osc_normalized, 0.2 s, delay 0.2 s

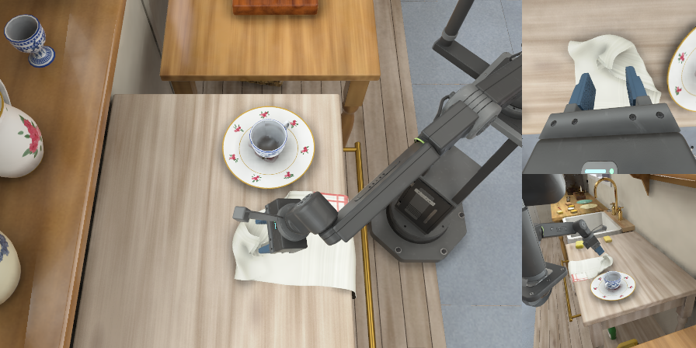R 671 -162 90, 30 -35 -89, -61 -78 10, 50. Camera 862 46 1039, -27 -30 -92, -72 70 -2

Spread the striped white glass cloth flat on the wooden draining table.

[-0.002, -0.003, -0.019, -0.115, 0.052, 0.140, -0.42]
